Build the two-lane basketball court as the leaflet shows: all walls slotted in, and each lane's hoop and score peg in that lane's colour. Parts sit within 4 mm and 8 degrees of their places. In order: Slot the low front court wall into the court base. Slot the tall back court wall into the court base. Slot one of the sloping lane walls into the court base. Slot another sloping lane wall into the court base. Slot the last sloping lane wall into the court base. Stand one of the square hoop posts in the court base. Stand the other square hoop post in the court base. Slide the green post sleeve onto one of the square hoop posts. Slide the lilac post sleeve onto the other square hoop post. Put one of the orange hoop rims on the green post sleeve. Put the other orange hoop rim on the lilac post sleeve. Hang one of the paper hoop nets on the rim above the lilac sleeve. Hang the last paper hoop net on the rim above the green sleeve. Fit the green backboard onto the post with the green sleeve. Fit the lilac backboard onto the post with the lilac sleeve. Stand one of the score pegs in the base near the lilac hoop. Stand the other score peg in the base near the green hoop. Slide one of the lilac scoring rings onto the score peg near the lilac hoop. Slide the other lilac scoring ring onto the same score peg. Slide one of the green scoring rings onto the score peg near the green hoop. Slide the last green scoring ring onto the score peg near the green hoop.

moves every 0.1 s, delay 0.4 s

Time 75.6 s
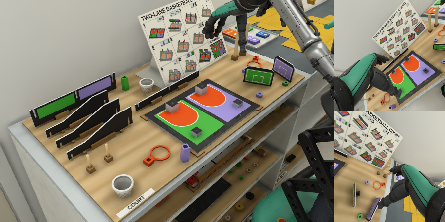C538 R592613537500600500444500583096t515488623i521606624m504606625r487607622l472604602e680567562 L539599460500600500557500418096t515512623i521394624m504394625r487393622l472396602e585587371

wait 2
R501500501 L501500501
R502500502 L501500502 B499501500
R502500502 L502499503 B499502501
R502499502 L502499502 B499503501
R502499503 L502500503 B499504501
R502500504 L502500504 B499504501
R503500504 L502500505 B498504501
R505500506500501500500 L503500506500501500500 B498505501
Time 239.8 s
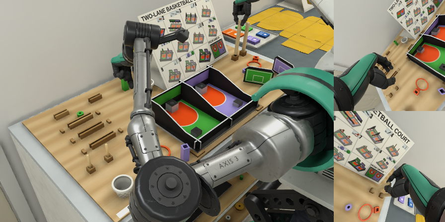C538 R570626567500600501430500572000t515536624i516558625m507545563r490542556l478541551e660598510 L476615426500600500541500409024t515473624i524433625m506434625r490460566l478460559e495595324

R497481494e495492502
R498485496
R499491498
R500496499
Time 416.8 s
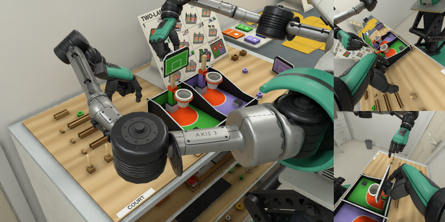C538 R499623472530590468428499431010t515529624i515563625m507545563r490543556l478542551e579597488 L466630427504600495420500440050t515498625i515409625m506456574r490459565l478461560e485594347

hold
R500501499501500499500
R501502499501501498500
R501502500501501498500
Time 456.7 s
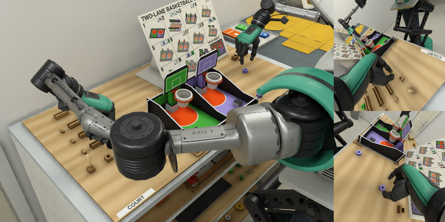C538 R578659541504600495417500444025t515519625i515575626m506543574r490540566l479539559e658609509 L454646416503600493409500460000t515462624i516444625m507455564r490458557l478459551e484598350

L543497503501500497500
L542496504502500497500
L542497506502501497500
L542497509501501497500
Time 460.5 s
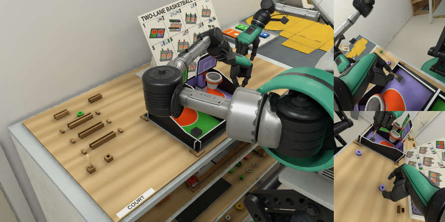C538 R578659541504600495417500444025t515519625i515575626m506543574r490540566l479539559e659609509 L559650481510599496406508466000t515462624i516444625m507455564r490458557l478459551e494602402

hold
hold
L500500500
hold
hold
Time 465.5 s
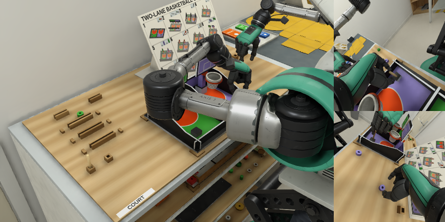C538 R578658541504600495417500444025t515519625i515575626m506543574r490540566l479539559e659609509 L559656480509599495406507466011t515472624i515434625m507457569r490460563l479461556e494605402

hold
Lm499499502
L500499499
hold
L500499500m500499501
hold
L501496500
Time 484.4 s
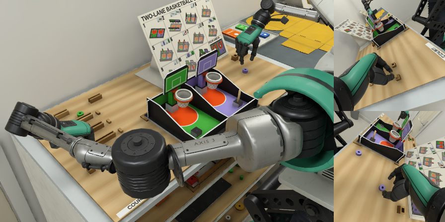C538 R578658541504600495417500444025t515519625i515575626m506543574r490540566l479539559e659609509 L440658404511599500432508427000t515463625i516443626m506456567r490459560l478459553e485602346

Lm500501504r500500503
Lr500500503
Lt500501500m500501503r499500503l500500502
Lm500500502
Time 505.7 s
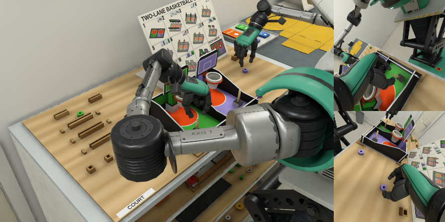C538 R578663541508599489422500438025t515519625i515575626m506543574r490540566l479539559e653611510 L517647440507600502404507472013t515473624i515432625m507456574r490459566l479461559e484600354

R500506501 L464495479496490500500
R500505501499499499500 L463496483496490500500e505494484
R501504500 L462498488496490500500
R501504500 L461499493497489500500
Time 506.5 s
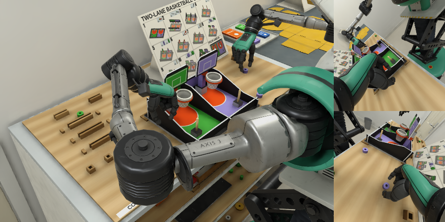C538 R578667541512598486426500433025t515519625i515575626m506543574r490540566l479539559e647613511 L490642425507600494415503447013t515473624i515432625m507456574r490459566l479461559e487597339

R500503500 L466501499498490501500
R500502499 L474501500498492501500
L484501501499495501500
R500500500
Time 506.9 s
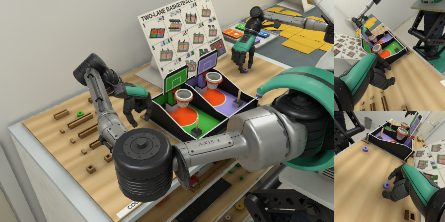C538 R578669541512598486426500433025t515519625i515575626m506543574r490540566l479539559e647613511 L471643424510599491426501432013t515473624i515432625m507456574r490459566l479461559e486597342

hold
hold
L500499499500500500500
hold
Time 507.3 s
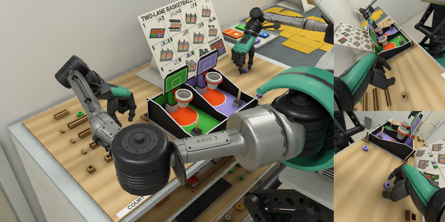C538 R578670541512598486426500433025t515519625i515575626m506543574r490540566l479539559e646614511 L465644424510599490431500428013t515473624i515432625m507456574r490459566l479461559e486597344

L500500500
hold
hold
hold
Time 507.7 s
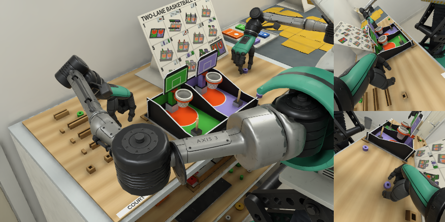C538 R578670541512598486426500433025t515519625i515575626m506543574r490540566l479539559e646614511 L465644424510599490431500428013t515473624i515432625m507456574r490459566l479461559e486597344

Rt500504499i500495499
Rt500506499i500493499
hold
Rt500504500i500496500
Ri500496500
Rt500503500
Rt500503500i500497500
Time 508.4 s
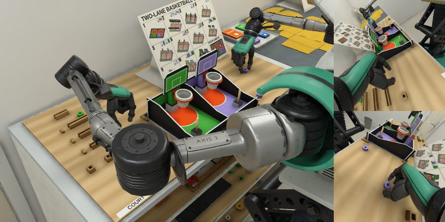C538 R578670541512598486426500433016t515525624i516569625m506543574r490540566l479539559e646614511 L465644424510599490431500428013t515473624i515432625m507456574r490459566l479461559e486597344

Rt499500500i499500500
Rt500504499i500496499m500500499r500500499l500500499
Rt500501500i500499500m500500501r500499500l500500501
Rt500502500i500498500m500501500r500499500l500500501
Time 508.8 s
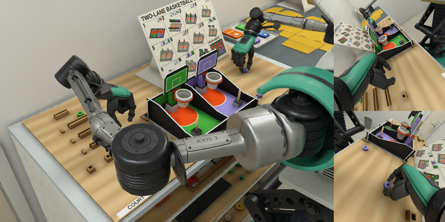C538 R578670541512598486426500433012t515527624i516565625m506543574r490540566l479539559e646614511 L465644424510599490431500428013t515473624i515432625m507456574r490459566l479461559e486597344

Rt501505499i501495499m500500498r500500498l500500499
Rm500500497r500500497l500500497
Rt501506499i501494499m500500497r500500497
Rt500506499m500500497r500500497l501500497
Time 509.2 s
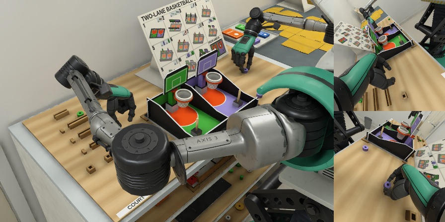C538 R578670541512598486426500433011t515528624i515564625m506543574r490540566l479539560e646614511 L465644424510599490431500428013t515473624i515432625m507456574r490459566l479461559e486597344

Rm500500497r500500497
Rt500506499i500494498m500500497r500500497l501501498
Rt501504499i500495499m500500497r500501498l500501498
R500499500t501503499i500497499
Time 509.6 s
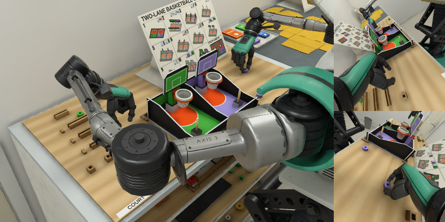C538 R578670541512598486426500433009t515530624i516563625m506544570r490540562l479539556e646614511 L465644424510599490431500428013t515473624i515432625m507456574r490459566l479461559e486597344

R500498500m499500500r500502500
R500497500t501502500i500498500m500500502r500501501l500500501
R501496500t500503500r500500502l500500502
R501495500t500505499i500495499
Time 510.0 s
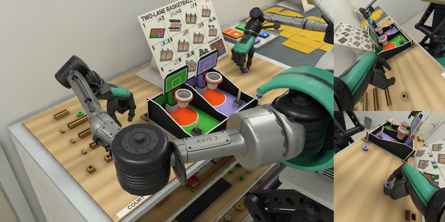C538 R578669541512598486426500433009t515529624i515563625m507544567r490540559l479540554e646614511 L465644424510599490431500428013t515473624i515432625m507456574r490459566l479461559e486597344

R500495499t500504499i500496498
R500493498i501495499
R500490498i501497499
R501489498m500500501
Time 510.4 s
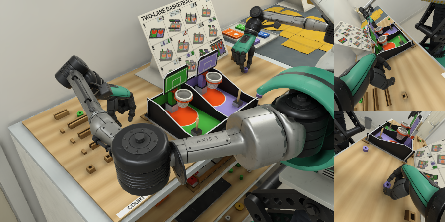C538 R578668541512598486426500433009t515530624i515563626m507544569r490541561l479540556e647613511 L465644424510599490431500428013t515473624i515432625m507456574r490459566l479461559e486597344

R501489498t501503500r500500501l500499501
R501491498t501502500i500497500m500500502
R500494498t501503500
R500497499
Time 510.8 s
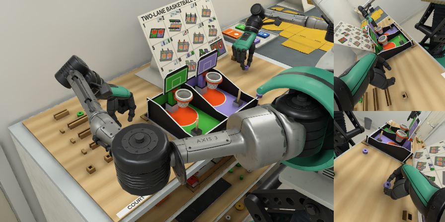C538 R578664541512598486426500433009t515530624i516563625m507544569r490541561l479540556e648612511 L465644424510599490431500428013t515473624i515432625m507456574r490459566l479461559e486597344

Ri500497499r500500501
Rt500502499l501500501
Rm500500501
Ri500498499r500500501
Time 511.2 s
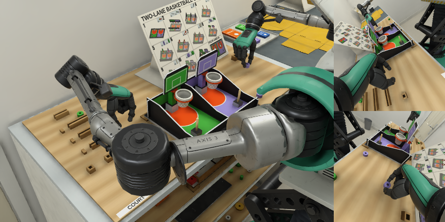C538 R578662540512598486426500433009t515530625i515563626m507544571r490541562l478539557e649611511 L465644424510599490431500428013t515473624i515432625m507456574r490459566l479461559e486597344

Rl500500501
Rm500500501
hold
R500499499500499500500t501505499i501495499
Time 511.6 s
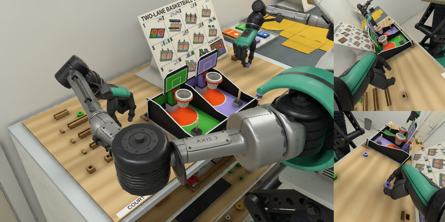C538 R578662540512598486426500433009t515529624i515563625m507544572r490541563l479539557e649611511 L465644424510599490431500428013t515473624i515432625m507456574r490459566l479461559e486597344

R499496492500497500500m500500498r500500499l500500498
R499493484500495500500m500500497r500500498
R498490475499493500500t500505499
R498487468499491500500t500504499i500496499
R497486464499489499500t500503500i500497500
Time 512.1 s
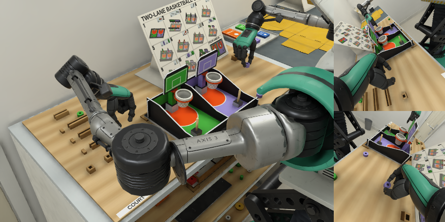C538 R578661539512598486427500432009t515530624i516563625m507544572r490541564l479539558e649611511 L465644424510599490431500428013t515473624i515432625m507456574r490459566l479461559e486597344

R497486463499489499500m499500501
R496487464499489500500i500498500r500500501l500500501
R496488465498490500500t500502499i500498499m500500502e502496501
R494488465498490500500 Le500497500
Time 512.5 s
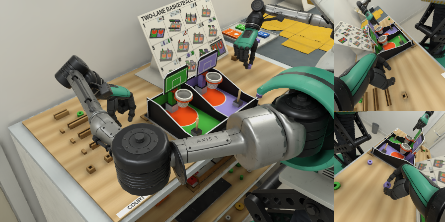C538 R577655524515598488438500421009t515529624i515563626m507544570r490541562l479539556e653610510 L465644424510599490431500428013t515473624i515432625m507456574r490459566l479461559e486597344

R492489466499491500500r500500501l500500501
R490491467499491500500m500500501
R488494468499492499500t501502500r500500501
R485495469500492500500
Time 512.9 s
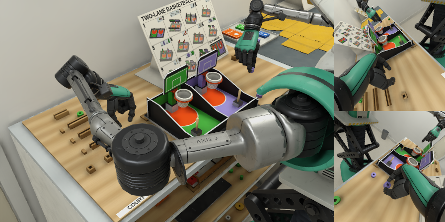C538 R575651511517598488449499414009t515529624i515563626m507544571r491541563l478539557e653609511 L465644424510599490431500428013t515473624i515432625m507456574r490459566l479461559e486597344

R484497470500492500500
R484497471499493500500
R483497471499494500500
R484498473500494500500t500502500
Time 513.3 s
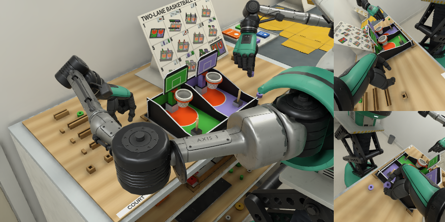C538 R570648497518598491461499408009t515529624i515563625m507544572r491541564l478539558e648610511 L465644424510599490431500428013t515473624i515432625m507456574r490459566l479461559e486597344

R485500477500495500500
R488503485m500500501
R492505492l501500501
R495504496r500500501
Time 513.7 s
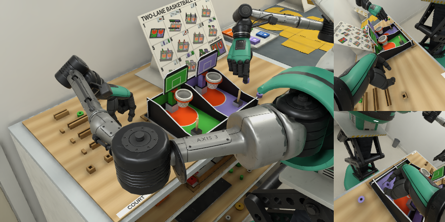C538 R562647483520598493471499404009t515529625i515563625m507544572r491541564l478539558e639613512 L465644424510599490431500428013t515473624i515432625m507456574r490459566l479461559e486597344

R497502498500500501500
R499501499
hold
hold
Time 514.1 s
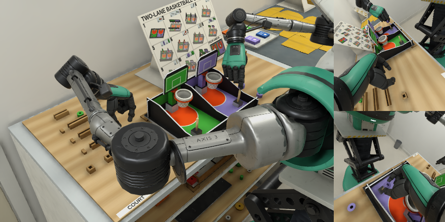C538 R559649480520598492472498404009t515529625i515563625m507543573r491541565l479539559e634614511 L465644424510599490431500428013t515473624i515432625m507456574r490459566l479461559e486597344

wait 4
R500501500
R500502500501499500500
R501502499502499500500
R501502499
R500501500501500500500
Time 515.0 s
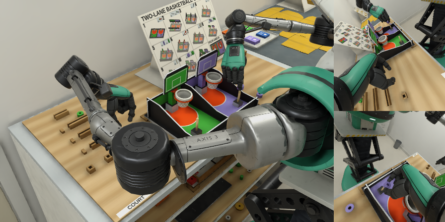C538 R559649480519598493472498404009t515529625i515563625m507543573r491541565l479539559e634614511 L465644424510599490431500428013t515473624i515432625m507456574r490459566l479461559e486597344

hold
hold
hold
hold
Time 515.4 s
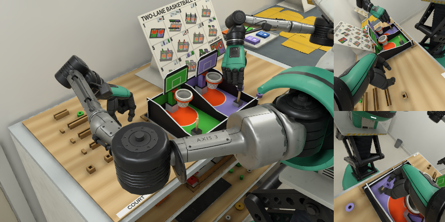C538 R559650480519598495473500404009t515529625i515563625m507543573r491541565l479539559e634615511 L465644424510599490431500428013t515473624i515432625m507456574r490459566l479461559e486597344

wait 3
R501500500
R501501500
hold
R500502500
R500502500
R500502500
hold
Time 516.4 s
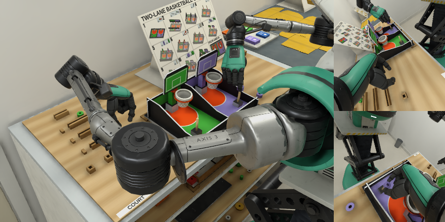C538 R559650480519598495473500404009t515529625i515563625m507543573r491541565l479539559e634615511 L465644424510599490431500428013t515473624i515432625m507456574r490459566l479461559e486597344

R501501500
R501501500
R500501500
hold
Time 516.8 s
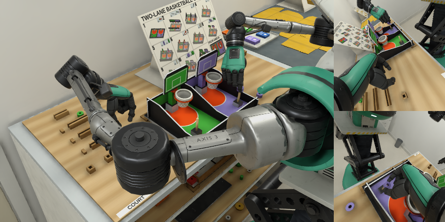C538 R559651480519598495473500404009t515529625i515563625m507543573r491541565l479539559e634615511 L465644424510599490431500428013t515473624i515432625m507456574r490459566l479461559e486597344

hold
hold
hold
R500501500
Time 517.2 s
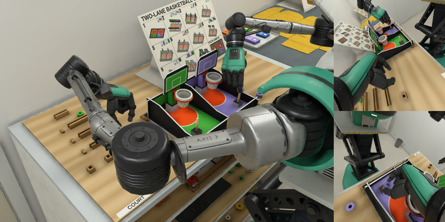C538 R559652480519598495473500404009t515529625i515563625m507543573r491541565l479539559e635615511 L465644424510599490431500428013t515473624i515432625m507456574r490459566l479461559e486597344

R500503500
R501505499e501499502
R501506499
R500506500
R500506500
R500507499
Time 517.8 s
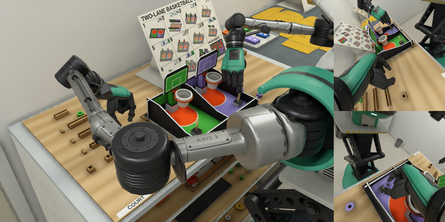C538 R559653480519598495473500404009t515529625i515563625m507543573r491541565l479539559e635615511 L465644424510599490431500428013t515473624i515432625m507456574r490459566l479461559e486597344

R500507499
R500507500
R500507500
R500507500
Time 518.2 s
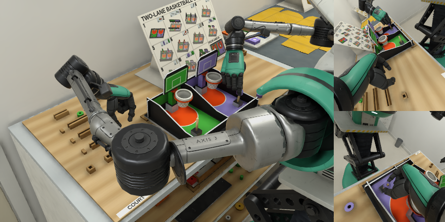C538 R559656480519598495473500404009t515529625i515563625m507543573r491541565l479539559e635616511 L465644424510599490431500428013t515473624i515432625m507456574r490459566l479461559e485597344

R500507499
R500505499
R500503500
hold
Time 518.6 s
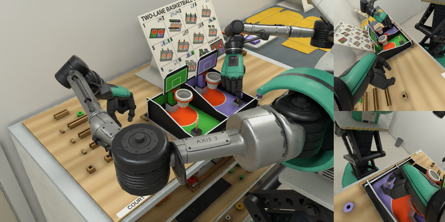C538 R559659480519598495473500404009t515529625i515563625m507543573r491541565l479539559e635617511 L465644424510599490431500428013t515473624i515432625m507456574r490459566l479461559e486597344

hold
hold
hold
hold
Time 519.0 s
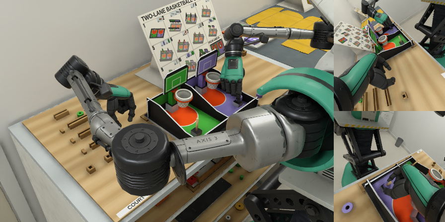C538 R559661480519598495473500404009t515529625i515563625m507543573r491541565l479539559e635618511 L465644424510599490431500428013t515473624i515432625m507456574r490459566l479461559e486597344

R500501500
R500502500
R500503500
R500503500
R500503500
R500503500
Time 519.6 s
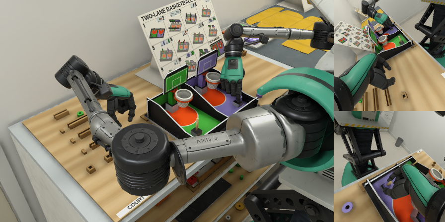C538 R559661480519598495473500404009t515529625i515563625m507543573r491541565l479539559e635618511 L465644424510599490431500428013t515473624i515432625m507456574r490459566l479461559e486597344

R500503500
R500502500
hold
hold
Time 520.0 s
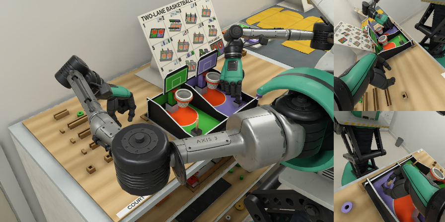C538 R559663480519598495473500404009t515529625i515563625m507543573r491541565l479539559e635618510 L465644424510599490431500428013t515473624i515432625m507456574r490459566l479461559e486597344

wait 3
Rt500501500i500499500
Rt499500500i500499500
Rt500499500i500501500
Rt500498500i500502500
Rt500497500i500503500
Rt500497500i500503500
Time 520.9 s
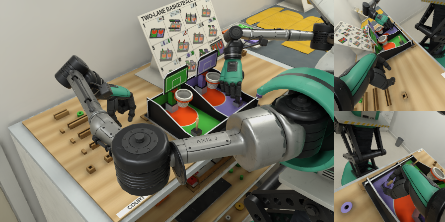C538 R559663480519598495473500404010t515529625i515563626m507543573r491541565l479539559e635619510 L465644424510599490431500428013t515473624i515432625m507456574r490459566l479461559e486597344

Rt500495500i500505500
Rt500497500m500500501r500500501l500500501
hold
hold
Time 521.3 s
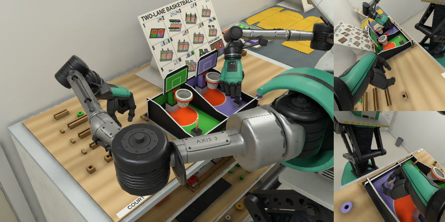C538 R559663480519598495473500404013t515526625i515566626m507544573r491541565l479539559e635619510 L465644424510599490431500428013t515473624i515432625m507456574r490459566l479461559e486597344

hold
hold
hold
hold
R500499500
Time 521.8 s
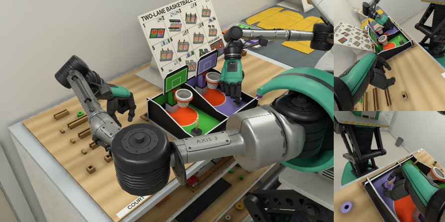C538 R559663480519598495473500404019t515523625i515570626m507544574r491541566l479539560e635619510 L465644424510599490431500428013t515473624i515432625m507456574r490459566l479461559e486597344

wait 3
R501495500t500497500i499504500
R501490500
R500485500i500503500
R500482500
R500480500
R500480500
R500480499
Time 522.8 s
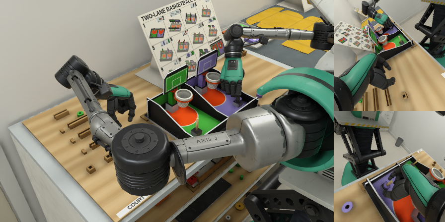C538 R559659480519598495473500404023t515521625i515574626m507544574r491541566l479539560e635618511 L465644424510599490431500428013t515473624i515432625m507456574r490459566l479461559e486597344

R502481501500501500500e501490503
R511486508500505500500
R522492515500510501500
R529498520500513501500
